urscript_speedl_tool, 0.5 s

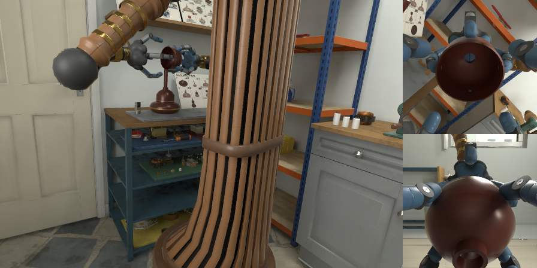R -153 -66 1344, -69 0 -73, -51 -71 48, 108, tips 0 -63 179, 63 0 179, 0 64 179, -64 0 179. L -212 -66 1284, 69 0 73, 0 -100 0, 138, tips 0 79 179, 79 0 179, 0 -79 179, -79 0 178. Base. Camera 1123, 1 24 97, 100 -6 0

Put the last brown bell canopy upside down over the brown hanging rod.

speedl(in_tool([0.000, 0.000, 0.000, 0.00, 0.00, 0.00]), a=5) # right
rq_move(134) # right
set_thumb([0.000, 0.000, 0.000]) # right
set_index([0.000, 0.000, 0.000]) # right
set_middle([0.000, 0.000, 0.000]) # right
set_ring([-0.001, -0.002, 0.000]) # right
speedl(in_tool([0.001, 0.006, 0.083, 0.00, 0.00, 0.00]), a=5) # left
rq_move(75) # left
set_thumb([0.000, 0.000, 0.000]) # left
set_index([0.000, 0.000, 0.000]) # left
set_middle([0.000, 0.000, 0.000]) # left
set_ring([0.000, 0.000, 0.000]) # left
set_base([0.000, 0.000, 0.000])
